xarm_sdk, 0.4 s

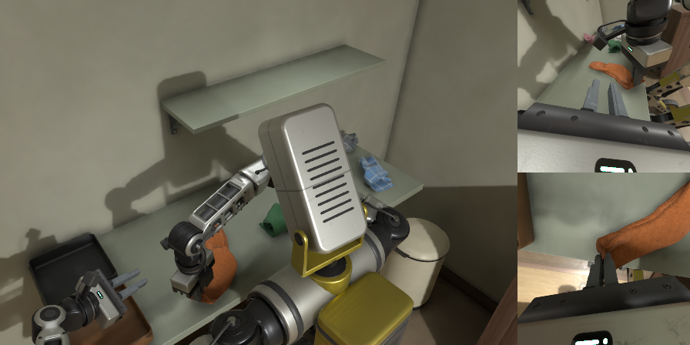R 287 162 53, 3 -7 -100, 39 -92 7, 4. L 353 275 141, 20 -94 -28, -91 -8 -40, 17. Base. Camera -303 468 917, 61 -52 -60, -65 -76 0
right.set_servo_cartesian([286.6, 162.0, 53.3, 175.9, 0.0, 23.3])
right.set_gripper_position(30)
left.set_servo_cartesian([352.9, 275.3, 141.1, -124.3, -60.7, -137.1])
left.set_gripper_position(135)
base.move(0.0, 0.0, 0.0)

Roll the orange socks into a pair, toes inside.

right.set_servo_cartesian([289.8, 152.9, 61.7, 187.9, 0.2, 25.1])
right.set_gripper_position(5)
left.set_servo_cartesian([353.1, 275.1, 141.2, -124.3, -60.7, -137.1])
